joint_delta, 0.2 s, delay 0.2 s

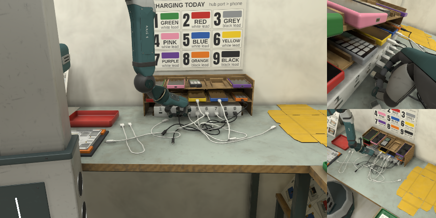R joints 69 66 115 -49 36, 281 -474 830, 43 -12 -89, -12 -99 8, 3, tips 18 34 107, 19 59 108, 7 45 63. Torso joints 766. Base. Camera -742 -263 1178, 95 -14 -29, -15 -99 -3

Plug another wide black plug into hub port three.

R493496489525491497t502521488i503481487m500500500 B500500500
